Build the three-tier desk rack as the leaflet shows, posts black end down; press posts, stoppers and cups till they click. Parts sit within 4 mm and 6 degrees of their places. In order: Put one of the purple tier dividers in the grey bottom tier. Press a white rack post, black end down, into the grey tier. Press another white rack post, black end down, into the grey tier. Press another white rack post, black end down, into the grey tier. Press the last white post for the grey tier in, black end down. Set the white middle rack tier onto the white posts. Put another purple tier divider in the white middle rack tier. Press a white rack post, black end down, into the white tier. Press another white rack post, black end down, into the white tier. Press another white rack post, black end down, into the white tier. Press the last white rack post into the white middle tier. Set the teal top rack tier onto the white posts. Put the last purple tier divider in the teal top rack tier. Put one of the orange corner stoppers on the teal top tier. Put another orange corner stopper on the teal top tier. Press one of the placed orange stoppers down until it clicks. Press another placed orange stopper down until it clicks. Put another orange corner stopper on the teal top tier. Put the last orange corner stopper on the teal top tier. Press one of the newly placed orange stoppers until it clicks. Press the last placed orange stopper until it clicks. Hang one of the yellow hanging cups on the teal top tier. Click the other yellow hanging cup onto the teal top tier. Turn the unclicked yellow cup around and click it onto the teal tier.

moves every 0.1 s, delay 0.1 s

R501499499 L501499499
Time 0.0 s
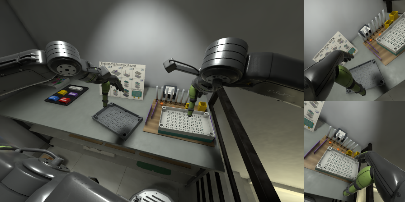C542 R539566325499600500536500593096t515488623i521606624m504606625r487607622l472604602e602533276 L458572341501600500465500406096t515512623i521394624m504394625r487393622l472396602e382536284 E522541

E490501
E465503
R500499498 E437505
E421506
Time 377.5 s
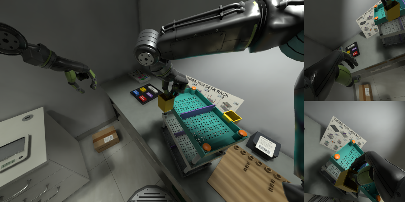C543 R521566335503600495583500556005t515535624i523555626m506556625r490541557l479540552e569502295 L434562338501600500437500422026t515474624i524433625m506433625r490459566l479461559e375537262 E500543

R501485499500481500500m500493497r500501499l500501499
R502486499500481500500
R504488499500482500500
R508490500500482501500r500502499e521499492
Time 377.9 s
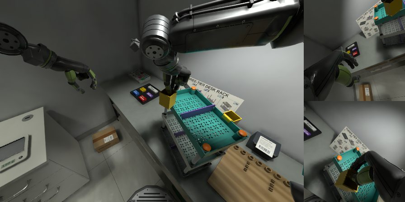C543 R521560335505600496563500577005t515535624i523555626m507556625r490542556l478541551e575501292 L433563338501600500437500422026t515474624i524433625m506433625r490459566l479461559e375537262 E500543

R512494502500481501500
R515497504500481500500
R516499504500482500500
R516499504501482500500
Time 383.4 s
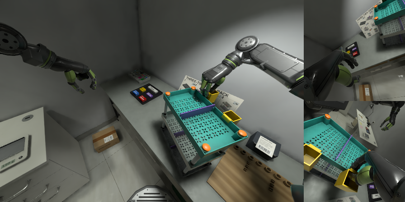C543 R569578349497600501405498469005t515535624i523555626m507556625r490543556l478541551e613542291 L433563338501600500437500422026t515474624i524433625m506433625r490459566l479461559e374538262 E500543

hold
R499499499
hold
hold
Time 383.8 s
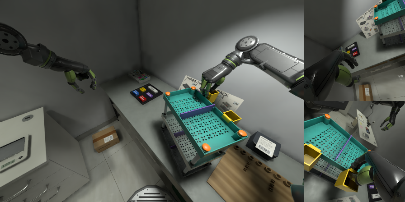C543 R569578350497600501405498469005t515535624i524555626m507556625r490543556l478541551e613542291 L433563338501600500437500422026t515474624i524433625m506433625r490459566l479461559e374538262 E500543

hold
R497501497501501500500
R494502496501502501500
R494502497
R496502497
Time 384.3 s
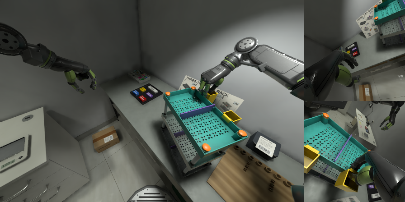C543 R567579349496600501405497470005t515535624i524555626m507556625r490543556l478541551e614543290 L433563338501600500437500422026t515474624i524433625m506433625r490459566l479461559e374538262 E500543

R497503498
R497503498
R498504498
R499504498
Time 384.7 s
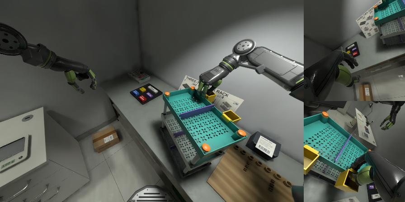C543 R565580348496600502405497470005t515535624i524555626m507556625r490543556l478541551e614544290 L433563338501600500437500422026t515474624i524433625m506433625r490459566l479461559e374538262 E500543

R501505499
R501505500
R501503500
hold
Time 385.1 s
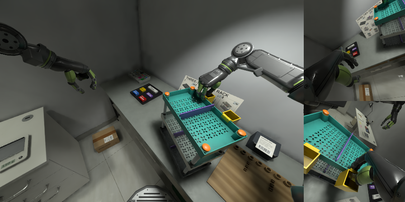C543 R566583349496600501405497470005t515535624i524555626m507556625r490543556l478541551e614545290 L433563338501600500437500422026t515474624i524433625m506433625r490459566l479461559e374538262 E500543

hold
R499500498
R499501498
R499503499
R499504499
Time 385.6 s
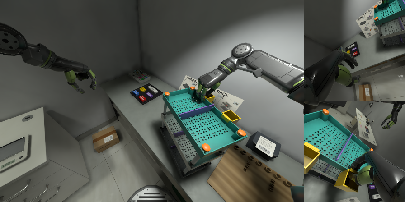C543 R566583349496600502405497470005t515535624i524555626m507556625r490543556l478541551e614545290 L433563338501600500437500422026t515474624i524433625m506433625r490459566l479461559e374538262 E500543

R499506498
R500507498
R500507498t503517494i499494498m499494498
R500506499
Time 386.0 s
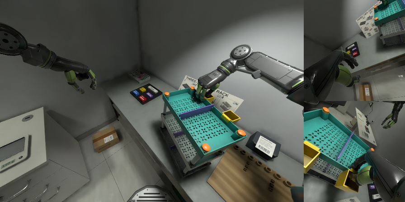C543 R565584349496600502405497470005t515535624i524554625m507555625r490543556l478541551e614546290 L433562338501600500437500422026t515474624i524433625m506433625r490459566l479461559e374538262 E500543

R500502499499500499500
R500499498
R500496498
R500494498
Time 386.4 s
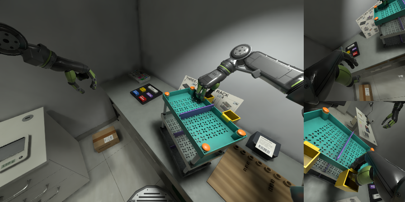C543 R566584349497600501404497470005t515535624i525555626m506556626r490543556l478541551e614546290 L433563338501600500437500422026t515474624i524433625m506433625r490459566l479461559e374537262 E500543

hold
hold
hold
hold
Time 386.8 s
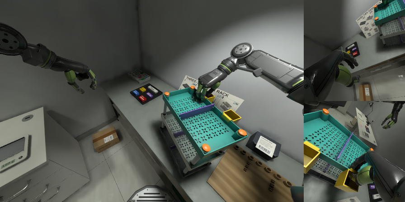C543 R566583349497600501405497470005t515535624i525555626m506556626r490543556l478541551e614545290 L433562338501600500437500422026t515474624i524433625m506433625r490459566l479461559e374538262 E500543

R499501499
R499503498e499498501
R499502498
R500500498
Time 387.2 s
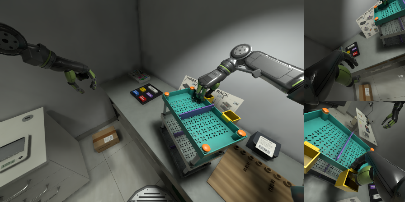C543 R565584349497600501405497470005t515535624i525555626m506556626r490543556l478541551e614545290 L433562338501600500437500422026t515474624i524433625m506433625r490459566l479461559e374538262 E500543

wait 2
Rt502509498i499496499m500496499
Rt501500500i500499500m500499500
Rt500498500i500502500m500502500
Rt500496500i500505500m500505500
Rt500491499i500513499m500512499r500499502l500499501
Rt500490500r500496503l501497503
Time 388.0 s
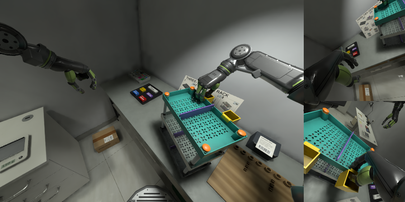C543 R565584349497600501405497470016t515530624i525560626m506561626r490543556l478541551e614545290 L433563338501600500437500422026t515474624i524433625m506433625r490459566l479461559e374538262 E500543

Rt500496500i499507500m500506500r500499505l501498505
Rr500499503l500499503
R500496499r500501505l500500502
R500492499l500500502
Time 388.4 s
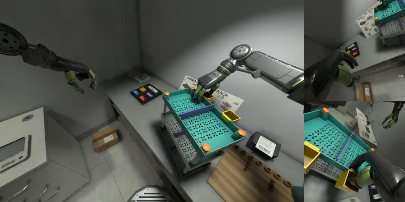C543 R565584349497600501405497470027t515526624i524568626m506568626r490541561l478539555e614545290 L433563338501600500437500422026t515474624i524433625m506433625r490459566l479461559e374538262 E500543

R501485497r500501503
R502477495500501500500r500500502
R505472488501503500500l501500502
R509472477501505500500
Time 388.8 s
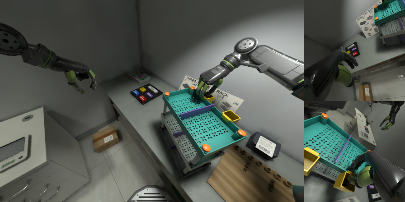C543 R566575346497600502404498472027t515526624i524567626m506567626r490541565l479539558e616542288 L433563338501600500437500422026t515474624i524433625m506433625r490459566l479461559e375538262 E500543

R513474467500508500500r500499501
R516477461500510501500l500500501e524495464
R519482457500512501500
R520487455499513500500
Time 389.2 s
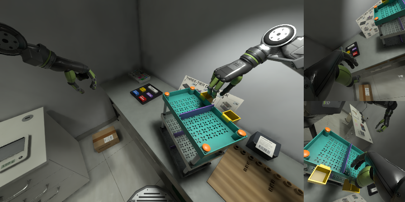C543 R573566331497600503401497487027t515526624i524567626m506567626r490540566l479539559e626541272 L433562338501600500437500422026t515474624i524433625m506433625r490459566l479461559e374538262 E500543

R519492455499514500500
R519495455499515500500
R520497453499515500500
R520498453500515500500
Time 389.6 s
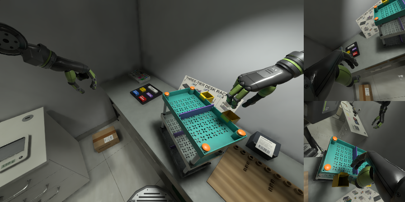C543 R582563311498600503400497509027t515526624i524567626m506567626r490540566l479539559e635548250 L433563338501600500437500422026t515474624i524433625m506433625r490459566l479461559e374538262 E500543

R520498452500515500500
R520497452499515501500
R519497454499515501500e497526454
R517497457500514500500e494526462
